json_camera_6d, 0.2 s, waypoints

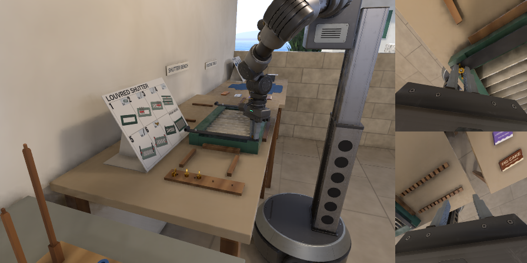R 460 -460 1731, 0 93 36, 60 -29 74, 54. L 231 15 980, 0 93 36, -43 -33 84, 13. Base. Camera 446, 0 -93 -37
{"right": {"position": [0.460, -0.460, 1.731], "rotation": [-0.798, -0.221, 0.561, 0.603, -0.290, 0.743], "gripper": 0.054}, "left": {"position": [0.231, 0.015, 0.980], "rotation": [-0.904, 0.157, -0.397, -0.427, -0.329, 0.842], "gripper": 0.013}, "base": [0.000, 0.000, 0.000]}

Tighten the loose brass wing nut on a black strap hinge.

{"right": {"position": [0.459, -0.460, 1.732], "rotation": [-0.798, -0.220, 0.561, 0.603, -0.290, 0.743], "gripper": 0.054}, "left": {"position": [0.231, 0.016, 0.981], "rotation": [-1.000, 0.003, -0.004, -0.005, -0.365, 0.931], "gripper": 0.000}, "base": [0.000, 0.000, 0.000]}
